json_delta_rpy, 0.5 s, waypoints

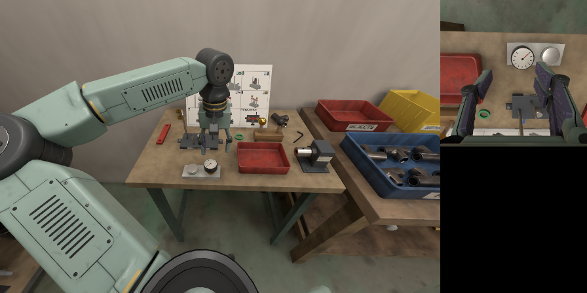R 595 -120 130, -1 1 -100, 31 95 1, 66. Base. Head -17 43. Camera 235 -24 482, 70 -22 -68, -30 -96 0

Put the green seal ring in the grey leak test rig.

{"arm": {"position": {"x": 104.9, "y": -137.7, "z": -29.8}, "rotation": {"roll": -0.7, "pitch": -0.3, "yaw": -0.6}}, "head": {"pan": -0.2, "tilt": 0.1}}
